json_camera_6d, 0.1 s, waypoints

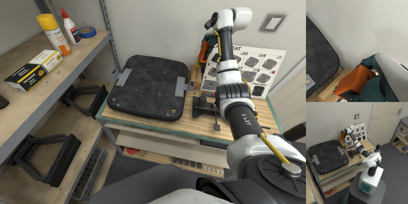R 290 -281 712, -5 60 80, -11 -80 59, 36, tips 14 20 124, 23 70 125, 6 71 126, -10 43 55, -22 42 51. Base. Head -20 50. Camera 677, 0 -63 -78
{"arm": {"position": [0.290, -0.281, 0.712], "rotation": [-0.993, 0.061, -0.103, -0.111, -0.796, 0.595], "gripper": 0.036, "thumb": [0.014, 0.020, 0.124], "index": [0.023, 0.070, 0.125], "middle": [0.006, 0.071, 0.126], "ring": [-0.010, 0.043, 0.055], "little": [-0.022, 0.042, 0.051]}, "base": [0.000, 0.000, 0.000], "head": [-0.348, 0.873]}

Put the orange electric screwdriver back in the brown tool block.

{"arm": {"position": [0.300, -0.293, 0.728], "rotation": [-0.990, -0.135, 0.030, 0.127, -0.796, 0.592], "gripper": 0.021, "thumb": [0.017, 0.054, 0.112], "index": [0.022, 0.051, 0.120], "middle": [0.006, 0.054, 0.119], "ring": [-0.011, 0.042, 0.056], "little": [-0.022, 0.042, 0.051]}, "base": [0.000, 0.000, -0.001], "head": [-0.340, 0.874]}
